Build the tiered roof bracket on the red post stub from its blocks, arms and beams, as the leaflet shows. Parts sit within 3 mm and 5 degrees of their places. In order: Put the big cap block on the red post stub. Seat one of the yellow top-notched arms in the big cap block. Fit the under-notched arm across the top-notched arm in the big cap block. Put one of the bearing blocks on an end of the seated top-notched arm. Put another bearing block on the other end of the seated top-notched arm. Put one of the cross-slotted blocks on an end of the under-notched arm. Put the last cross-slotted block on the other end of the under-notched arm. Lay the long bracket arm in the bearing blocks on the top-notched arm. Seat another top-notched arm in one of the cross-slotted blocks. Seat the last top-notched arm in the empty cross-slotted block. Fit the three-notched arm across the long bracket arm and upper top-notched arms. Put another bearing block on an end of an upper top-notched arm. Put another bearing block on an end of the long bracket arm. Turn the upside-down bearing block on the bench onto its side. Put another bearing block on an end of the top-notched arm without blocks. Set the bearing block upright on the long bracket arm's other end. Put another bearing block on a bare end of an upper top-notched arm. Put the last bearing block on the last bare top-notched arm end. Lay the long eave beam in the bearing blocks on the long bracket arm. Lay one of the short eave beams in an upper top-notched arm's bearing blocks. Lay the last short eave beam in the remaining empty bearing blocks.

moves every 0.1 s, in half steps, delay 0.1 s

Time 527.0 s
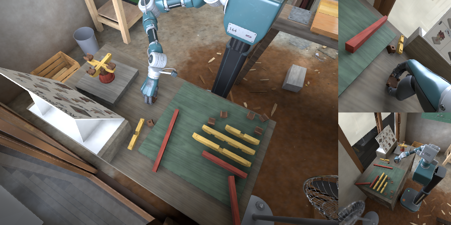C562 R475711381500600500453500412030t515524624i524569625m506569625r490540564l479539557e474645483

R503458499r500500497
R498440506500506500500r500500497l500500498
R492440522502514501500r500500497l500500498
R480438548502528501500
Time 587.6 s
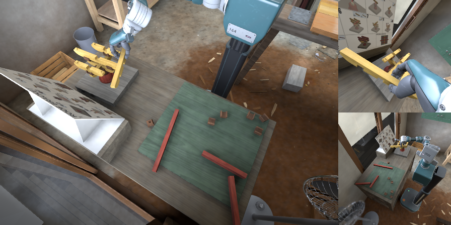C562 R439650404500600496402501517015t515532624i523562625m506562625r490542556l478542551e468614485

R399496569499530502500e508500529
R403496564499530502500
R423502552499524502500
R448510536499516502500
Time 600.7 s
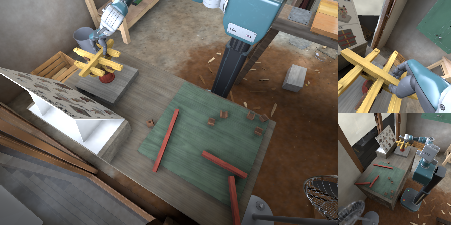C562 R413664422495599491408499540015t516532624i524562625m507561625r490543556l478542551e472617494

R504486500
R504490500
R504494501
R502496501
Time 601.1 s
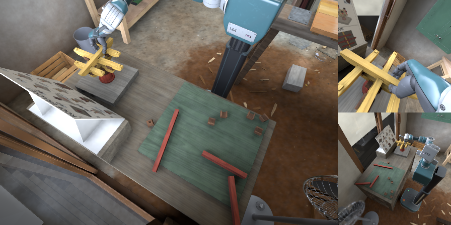C562 R413662422495599491408499540015t515532624i524562625m507561625r490543556l478542551e472617494

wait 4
R504498501
hold
hold
hold
R504498501499502502500
R504498501499504502500
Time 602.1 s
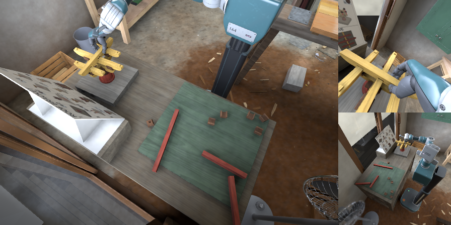C562 R413662422495599491408499540015t515532624i524562625m507561625r490543556l478542551e472617494

R502498501499504502500
R503500499
hold
hold
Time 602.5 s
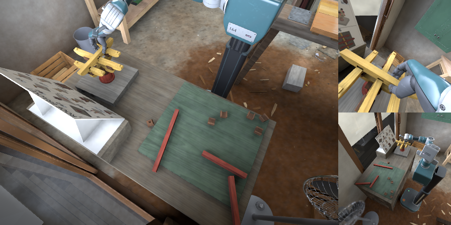C562 R413662422493599491409498542015t515532624i524562625m507561625r490543556l478542551e472617494

hold
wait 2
R504502501
R506504502
R504506501
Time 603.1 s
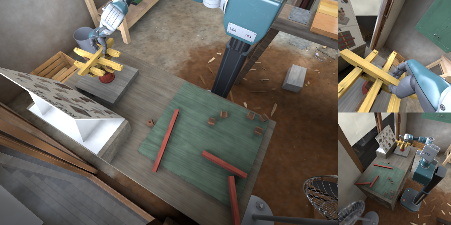C562 R413663422493599491409498542015t515532624i524562625m507561625r490543556l478542551e472617494

R504506501
hold
hold
hold
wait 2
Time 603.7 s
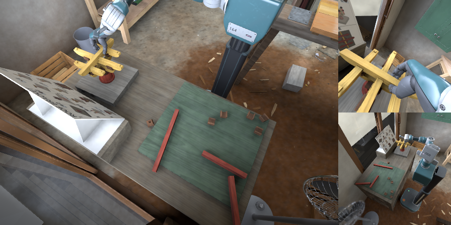C562 R413663423493599490409498542015t515531624i524562625m507561625r490543556l478542551e472617494

R503498499
R503494499
R504492500
R504490500
hold
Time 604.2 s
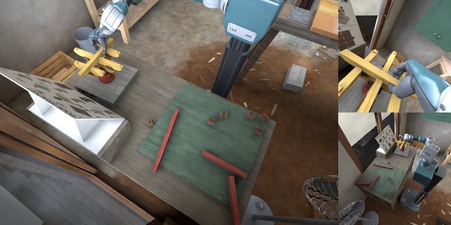C562 R413663422494599491409498542015t515531624i524562625m507561625r490543556l478542551e472617494

hold
R502496501
hold
hold
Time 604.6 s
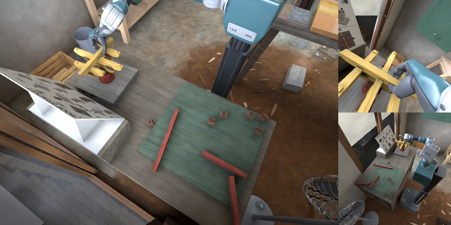C562 R413662422493599491409498542015t515531624i524562625m507561625r490543556l478542551e472617494

hold
Rt500514496
hold
hold
R504504500
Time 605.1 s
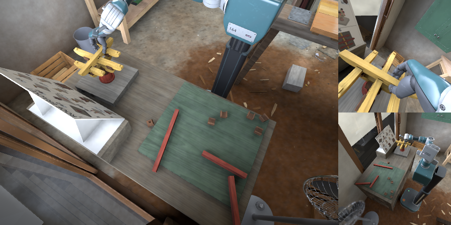C562 R413662422493599490409498542015t515531624i523561625m507561625r490543556l478542551e472617494

R503508499498498499500
R503508499
R502504501
hold
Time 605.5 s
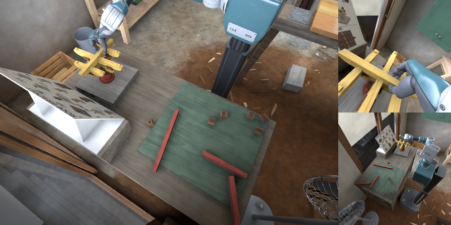C562 R413664422494599490409499541015t515531624i523561625m507561625r490543556l478542551e472617494

hold
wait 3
R504496501
R504490501
R504488500
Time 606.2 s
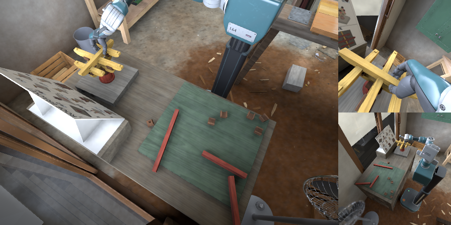C562 R413663422494599490409499541015t515531624i523561625m507561625r490543556l478542551e472617494

R504490500
hold
R502494501
hold
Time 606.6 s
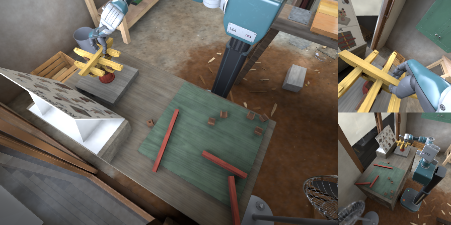C562 R413662422494599490409499541015t515531624i523561625m507561625r490543556l478542551e472617494

hold
R504498500
hold
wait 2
R502498501500504500500
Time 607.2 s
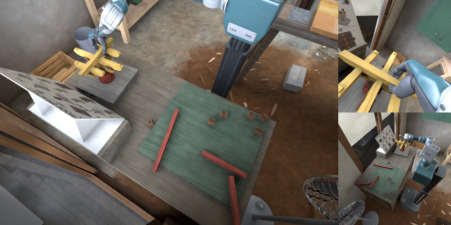C562 R413662422494599490409499541015t515531624i523561625m507561625r490543556l478542551e472617494

R502498501500506500500
Rt502515496
R504496501
hold
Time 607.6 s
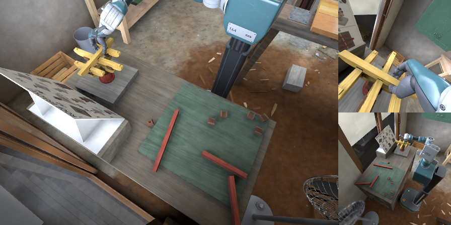C562 R413662422494599490410499543015t515531624i523561625m507561625r490543556l478542551e471617493

hold
hold
R504500501498500499500
R506502502497500501500
R506502502
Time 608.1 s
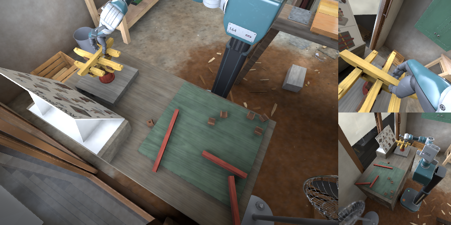C562 R413662422494599489410499544015t515531624i523561625m507561625r490543556l478542551e472617494

R504502501
R504504501
R504504501
hold
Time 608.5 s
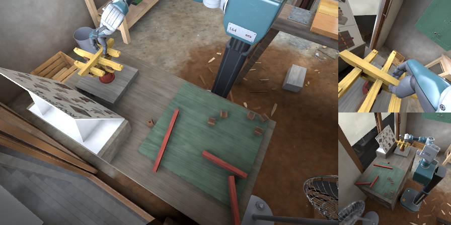C562 R413663423493599489410499544015t515531624i523561625m507561625r490543556l478542551e472617494

hold
R503502499
hold
hold
R502498501501498498500
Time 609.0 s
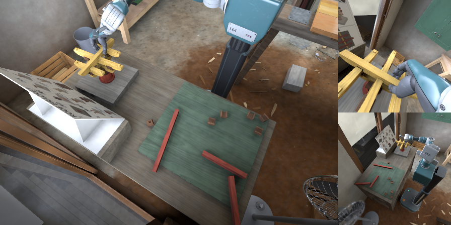C562 R413663422493599489410499544015t515531624i523561625m507561625r490543556l478542551e472617494

R500494500501496498500
hold
hold
hold
R504496500
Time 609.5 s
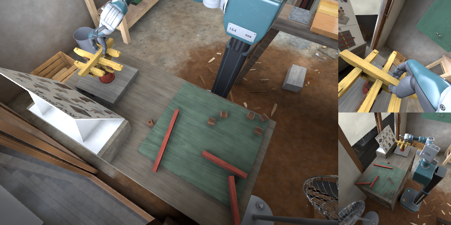C562 R413663422495599489409500542015t515531624i523561625m507561625r490543556l478542551e472617494

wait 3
R504498500
R505496498
hold
hold
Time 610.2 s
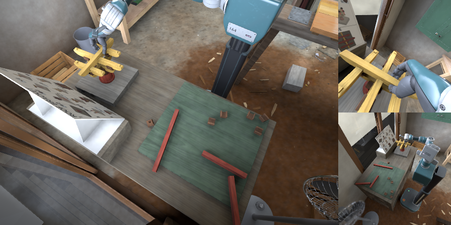C562 R413663422495599489409500542015t515531624i523561625m507561625r490543556l478542551e472617494

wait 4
R501498503
hold
hold
hold
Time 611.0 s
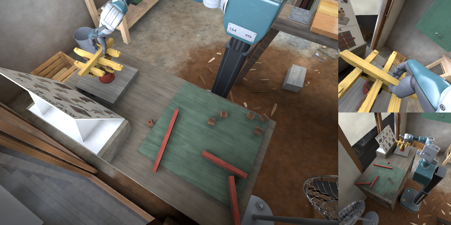C562 R412663422495599489409500542015t515531624i523561625m507561625r490543556l478542551e472617494

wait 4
R504500500
hold
hold
R503498499
R503500499
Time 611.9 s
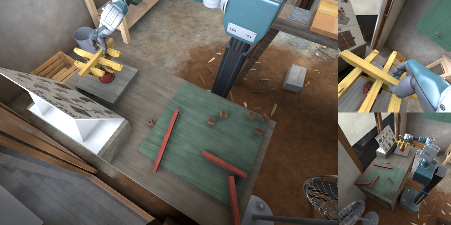C562 R413663422495599489409500542015t515531624i523561625m507561625r490543556l478542551e472617494

hold
R504500501
hold
hold
R502500501
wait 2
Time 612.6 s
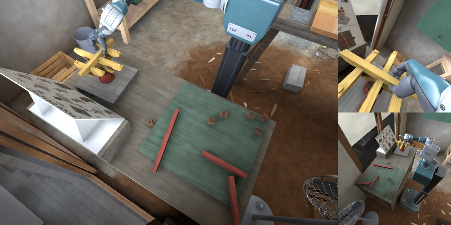C562 R412663422495599489409500542015t515531624i523561625m507561625r490543556l478542551e472617494

R504502501
hold
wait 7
R504498500t500515495m500494497
R504496500
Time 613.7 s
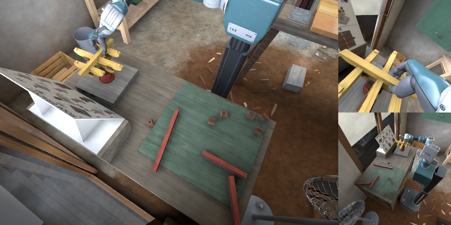C562 R413663422495599489409500542015t515531624i523561625m507561625r490543556l478542551e472617494

R504494501
R503494503
hold
hold
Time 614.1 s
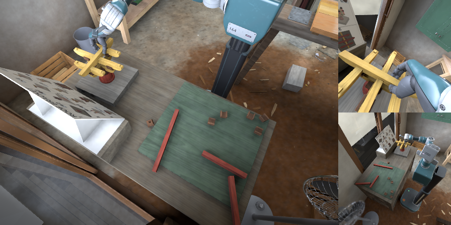C562 R412663422495599489409500542015t515531624i523561625m507562625r490543556l478542551e472617494

hold
R502498501
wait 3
R503492499503500499500
R503488497505500498500
R503490497
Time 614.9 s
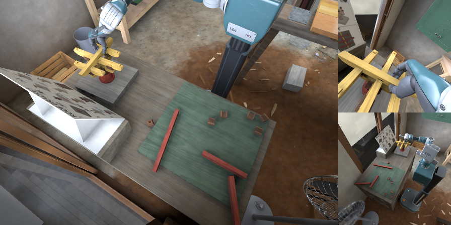C562 R412662422496599491409500542015t515531624i523561625m507562625r490543556l478542551e471617493

Re498494499
hold
Rt502515495
hold
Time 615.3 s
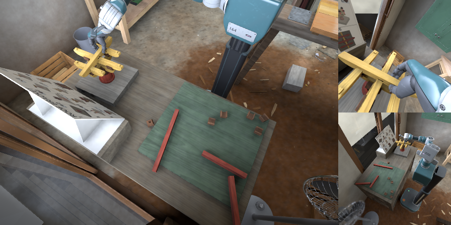C562 R412662422496600491409500542015t515531624i524561625m507562625r490543556l478542551e471616493

hold
hold
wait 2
R502496501500502500500
R502496501500504500500
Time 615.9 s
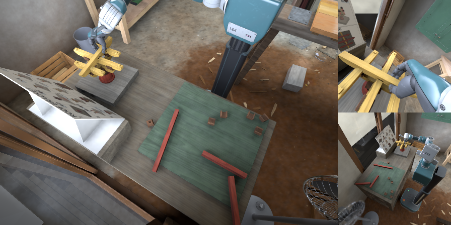C562 R412661422496600492409500542015t515532624i524561625m507562625r490543556l478542551e471616493

hold
R504498500499502502500
R504498501499502502500
R504498501
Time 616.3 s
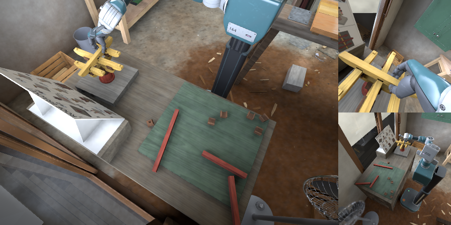C562 R412661422495600491410499544015t515531624i524561625m507562625r490543556l478542551e471616492

hold
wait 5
R504500500
hold
R502500501
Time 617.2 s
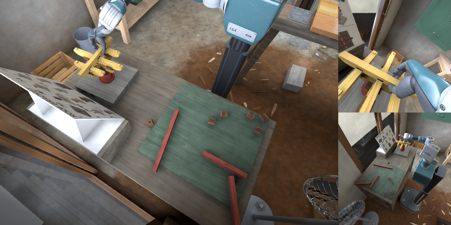C562 R412662422495600491410499544015t515531624i524561625m507562625r490543556l478542551e471616492

R502500501
hold
hold
Rt503515495i499492497m499493498
hold
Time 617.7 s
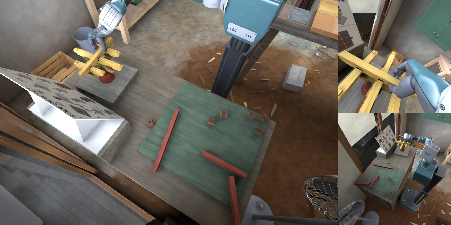C562 R412662422495600491410499544015t515531624i524561625m507562625r490543556l478542551e471617492

hold
hold
hold
hold
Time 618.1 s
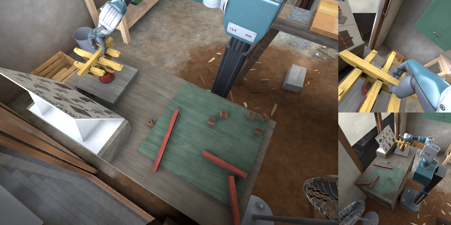C562 R412662422495600491410499544015t516531624i524561625m507561625r490543556l478542551e471617492

R503498499
R504498500
hold
hold
hold
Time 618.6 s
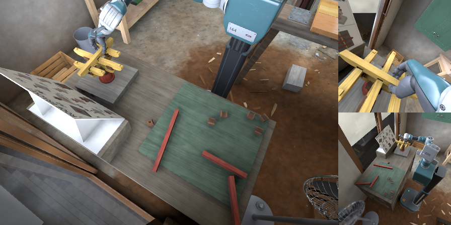C562 R412662422495600491410499544015t516531624i524561625m507561625r490543556l478542551e471617492

R504498501500498500500
hold
hold
hold
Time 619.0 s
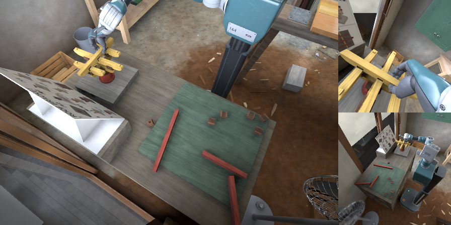C562 R412662422495600492410500544015t516531624i524562625m507561625r490543556l478542551e471616492

R503498499
hold
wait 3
R504496501497500501500t501515495
R506496502495500502500
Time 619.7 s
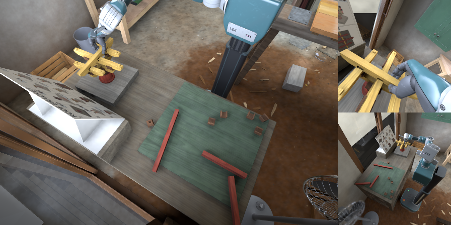C562 R412662422495599491410500544015t516531624i524562625m507561625r490543556l478542551e471616492

R506496502494500504500
R504496501494500504500
R502496501498500506500
R504498500502498507500
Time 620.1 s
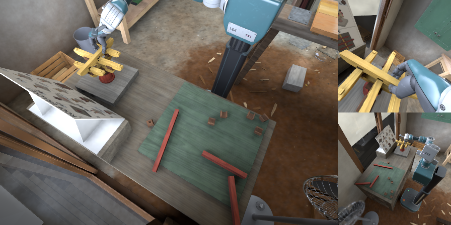C562 R412662422493599487410499544015t516531624i524561625m507561625r490543556l478542551e472616494

R506498500505498508500
R506498500505498510500
R504498500504498512500
R504498500505498510500
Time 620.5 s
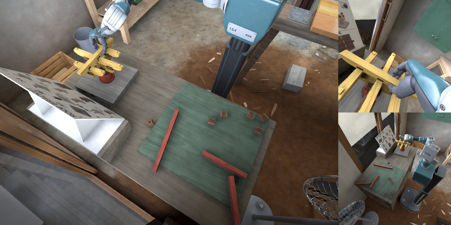C562 R413662422486599490410492542015t516531624i524561625m507561625r490543556l478542551e472617495

R504498500505498510500
R504498500503498510500
R504498500503498508500
R504498501
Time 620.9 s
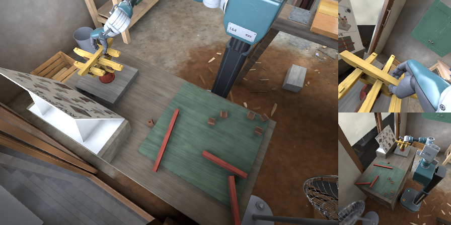C562 R413662422479598494410483540015t515531624i524561625m507561625r490543556l478542551e472617495

R502498501501500503500
hold
R504498500
hold
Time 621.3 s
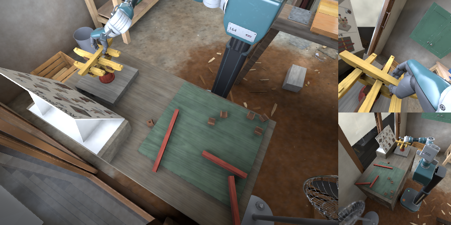C562 R412662422478597494410482540015t515531624i524561625m507561625r490543556l478542551e472617495

hold
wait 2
R502498501500502500500
hold
R504498500503502499500
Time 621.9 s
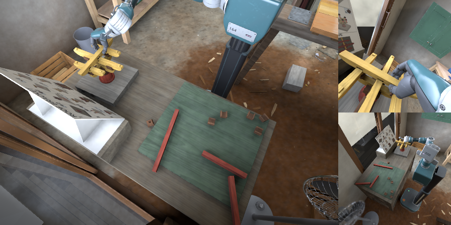C562 R412662422478597495410482541015t515531624i524561625m507561625r490543556l478542551e472617494

R504500500503502499500
hold
R504502500
R504502500
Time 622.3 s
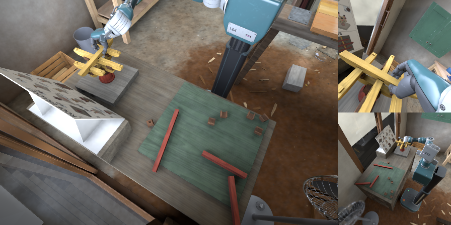C562 R413662422479598496411482541015t515531624i524561625m507561625r490543556l478542551e471617493

hold
R504500501
hold
hold
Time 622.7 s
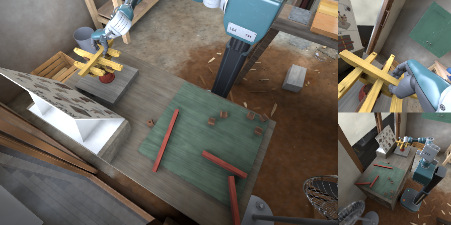C562 R413663422479598496411482541015t515531624i524561625m507561625r490543556l478542551e471617493

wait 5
R502498501
hold
R502498501
hold
R502498501501502498500
R502500501499502497500
R503500499499500497500
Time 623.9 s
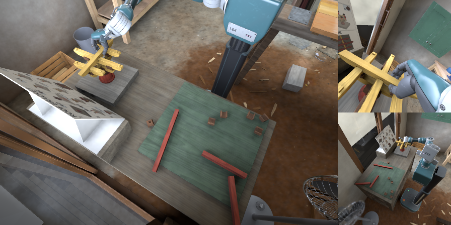C562 R412663422480598496411483542015t515531624i524561624m507561625r490543556l478542551e471617493

R502500501499500497500
R502500501499500497500
hold
hold
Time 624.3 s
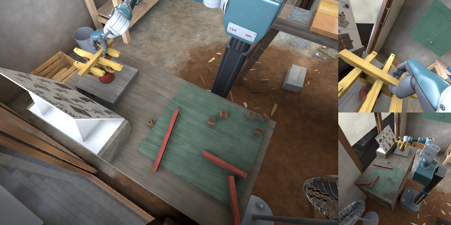C562 R412663422482598495411485542015t515531624i524561624m507561625r490543556l478542551e471617493

hold
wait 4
R502498501499500497500
hold
R504498501499500497500
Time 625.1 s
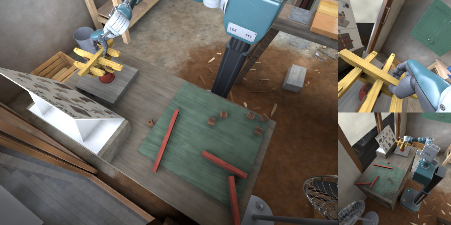C562 R412664422483598495410487542015t515531624i524561624m507561625r490543556l478542551e471617493

R504498501500500496500
R504498501
R504498501499500497500
hold
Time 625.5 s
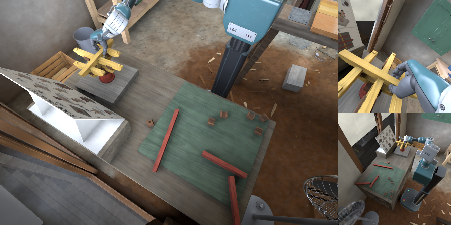C562 R413664422486599494410489542015t515531624i524561624m507561625r490543556l478542551e471617493

hold
hold
hold
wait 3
R504498501499500497500
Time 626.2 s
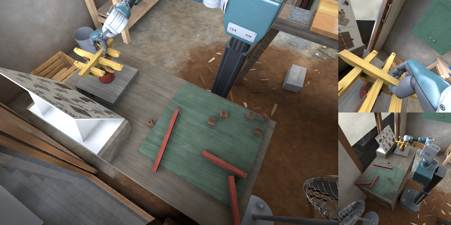C562 R413664422486599494410490542015t515531624i524561624m507561625r490543556l478542551e471617493

R502498501498500495500
R503496499498502495500
R503496499498502495500
R502496501498502495500
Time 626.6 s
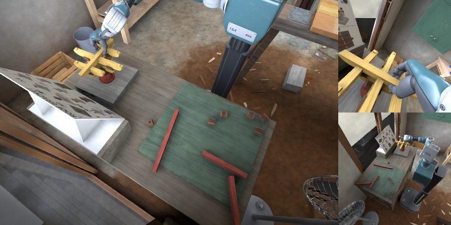C562 R413664422490599493410494543015t515531624i524561624m507561625r490543556l478542551e471617493

R502498501498502495500
R502498501498502495500
R503498499498500495500
hold
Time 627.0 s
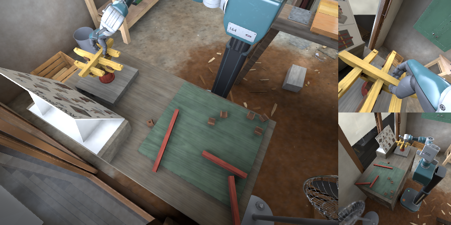C562 R412664422494599491410498544015t515531624i524561624m507561625r490543556l478542551e471617493

hold
hold
hold
R504498501
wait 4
R504500501498502499500
hold
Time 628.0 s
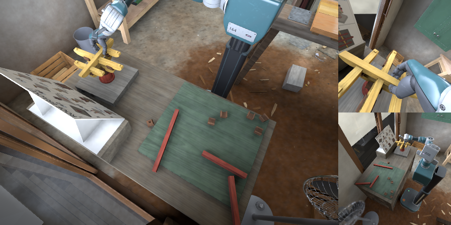C562 R413664422494599491410499544015t515531624i524561624m507561625r490543556l478542551e471617493

R504500501497500501500
R504500501
R502500501497500501500t501515496i498493498m500493497
R502500501
